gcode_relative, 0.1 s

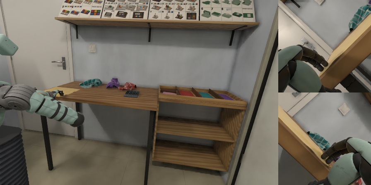R 548 -118 790, 65 0 -76, 76 0 65, 49, tips 12 9 105, 18 70 105, 4 71 105. L 558 113 790, 66 0 -75, -75 0 -66, 49, tips 12 -9 104, 18 -70 105, 4 -70 105. Base. Camera -375 -871 1158, 95 13 -27, 15 -99 6

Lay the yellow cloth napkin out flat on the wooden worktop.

T1 G91 G1 X-0.6 Y-0.1 Z1.2 A0.0 B0.0 C0.0 S48.0
T2 G91 G1 X-1.4 Y0.1 Z-0.1 A0.0 B0.0 C0.0 S48.7
